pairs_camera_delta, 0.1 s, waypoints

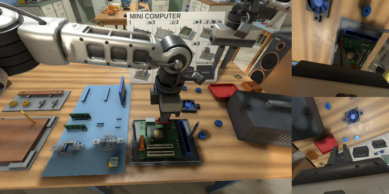R 255 -112 431, 0 71 70, -98 -12 12, 17. L 58 64 395, 1 72 69, 4 69 -72, 2. Base. Head -6 45. Camera 370, 0 -71 -70

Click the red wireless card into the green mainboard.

R: position x=+0 y=+0 z=+0 rotation rx=-0.1 ry=+0.0 rz=-0.2 | L: position x=+0 y=+2 z=+2 rotation rx=-0.2 ry=+0.2 rz=-0.2 grip=+7 | head pan=-0.2 tilt=-0.1
